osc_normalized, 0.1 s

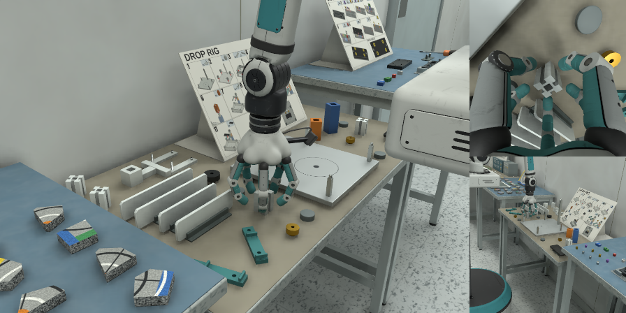R 450 22 36, 1 0 -100, 2 100 0, 62, tips 0 -39 146, 36 -12 146, 23 32 147, -23 31 146, -37 -12 146. Base. Camera 36 642 471, 56 -71 -42, -79 -62 0

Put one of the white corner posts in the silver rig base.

[0.000, 0.000, 0.000, 0.000, 0.000, 0.000, 0.34, 0.000, 0.000, 0.000, -0.006, 0.000, 0.000, -0.004, -0.008, 0.000, 0.000, 0.000, 0.000, 0.000, 0.000, 0.000, 0.000, 0.000, 0.000]
